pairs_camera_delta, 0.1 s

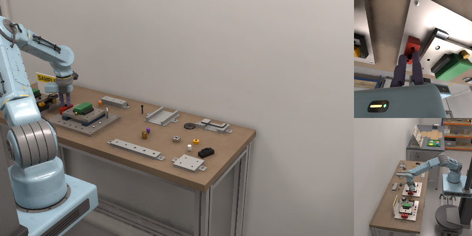R -451 -61 1710, 0 90 44, 100 -1 0, 14. Base. Camera 743, 0 -90 -43

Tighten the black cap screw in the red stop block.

position x=-1 y=-2 z=+3 rotation rx=-0.1 ry=-22.5 rz=-10.8
